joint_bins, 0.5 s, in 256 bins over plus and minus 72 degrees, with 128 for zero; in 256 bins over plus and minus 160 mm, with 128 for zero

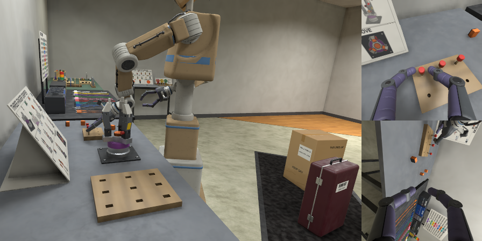R joints -37 18 -55 122 45 -9 -27, 240 -116 162, 88 22 -43, 35 33 88, 25, tips 0 -21 146, 0 21 146. L joints 65 9 -130 79 -18 -65 -120, 474 159 56, 77 7 -64, 10 -100 0, 25, tips 0 21 146, 0 -20 146. Torso joints 665. Base. Camera 84 1337 422, -5 -97 -24, -100 4 8

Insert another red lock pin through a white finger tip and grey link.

128 128 128 128 128 128 128 52 128 128 128 128 128 128 129 128 126 129 129 128 128 25 128 122 128 128 133 128 128 128 128 128
